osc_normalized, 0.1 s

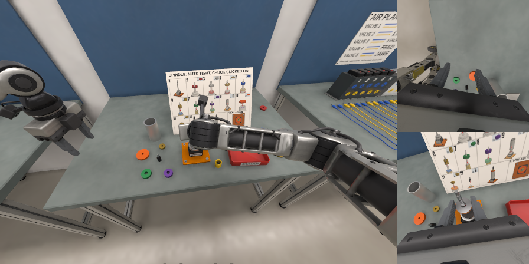R 478 14 161, 75 13 -65, 17 -99 0, 36. L 388 371 181, 0 0 -100, 99 -10 0, 58. Base. Head 0 46. Camera 120 0 509, 70 0 -72, 0 -100 0

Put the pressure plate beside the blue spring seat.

[0.000, 0.005, 0.135, 0.000, 0.003, -0.030, 0.58, 0.000, 0.000, 0.000, 0.000, 0.000, 0.000, -0.05, 0.000, 0.000, 0.000, 0.000, 0.000]
